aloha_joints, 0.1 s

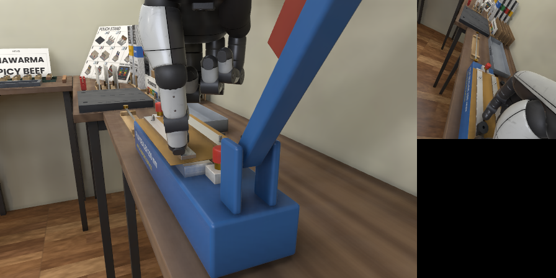R joints 35 11 83 -3 116 -141, 516 -166 102, -1 0 -100, 38 92 0, 18, tips 21 39 176, 22 95 178, 9 61 105, -14 56 93, -30 56 84. Torso joints 203. Base. Camera 411 -507 205, 37 88 -31, 92 -39 0
[0.608, 0.196, 1.441, -0.050, 2.027, -2.457, 0.13, 0.021, 0.039, 0.176, 0.022, 0.095, 0.178, 0.009, 0.061, 0.105, -0.014, 0.056, 0.093, -0.030, 0.056, 0.084, 0.203, 0.000, 0.000, 0.000]

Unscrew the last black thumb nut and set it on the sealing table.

[0.628, 0.047, 1.618, 0.135, 1.694, -2.037, 0.13, 0.021, 0.039, 0.176, 0.021, 0.094, 0.178, 0.008, 0.062, 0.105, -0.014, 0.057, 0.093, -0.030, 0.055, 0.084, 0.203, 0.000, 0.000, 0.000]
